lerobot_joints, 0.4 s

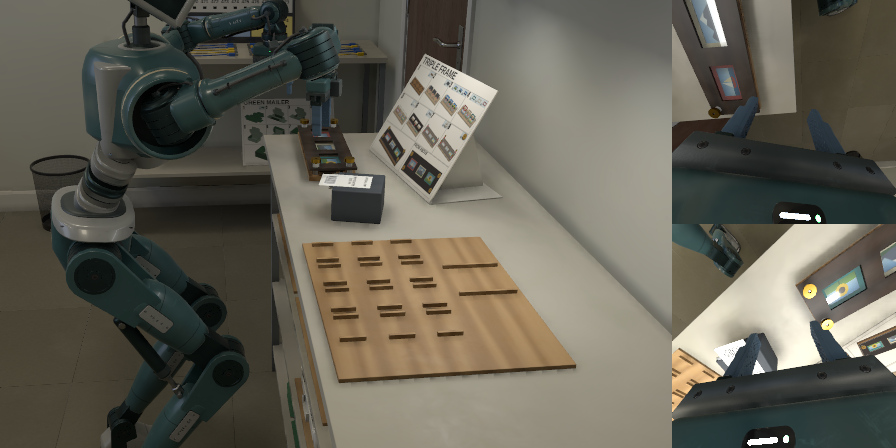R joints 117 20 -103 96 -66 84 105, 429 -36 958, 1 0 -100, 55 84 1, 70. L joints 96 67 -76 108 -82 107 -77, 413 332 960, 1 0 -100, -88 48 -1, 70. Torso joints 283. Base. Camera -161 -1840 1513, 31 87 -39, 95 -32 3
{"right_j1.pos": 116.6, "right_j2.pos": 19.9, "right_j3.pos": -103.1, "right_j4.pos": 96.2, "right_j5.pos": -65.8, "right_j6.pos": 84.0, "right_j7.pos": 105.2, "right_grip.pos": 64, "left_j1.pos": 95.6, "left_j2.pos": 67.4, "left_j3.pos": -76.3, "left_j4.pos": 107.8, "left_j5.pos": -82.4, "left_j6.pos": 107.0, "left_j7.pos": -77.2, "left_grip.pos": 64, "t1.pos": 283.4, "forward.pos": 0.0, "left.pos": 0.0, "turn_left.pos": 0.0}

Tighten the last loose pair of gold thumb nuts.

{"right_j1.pos": 117.0, "right_j2.pos": 20.8, "right_j3.pos": -103.0, "right_j4.pos": 98.0, "right_j5.pos": -65.5, "right_j6.pos": 84.1, "right_j7.pos": 106.0, "right_grip.pos": 64, "left_j1.pos": 95.3, "left_j2.pos": 68.0, "left_j3.pos": -76.1, "left_j4.pos": 109.2, "left_j5.pos": -81.6, "left_j6.pos": 107.0, "left_j7.pos": -76.2, "left_grip.pos": 64, "t1.pos": 283.4, "forward.pos": 0.0, "left.pos": -0.1, "turn_left.pos": 0.0}
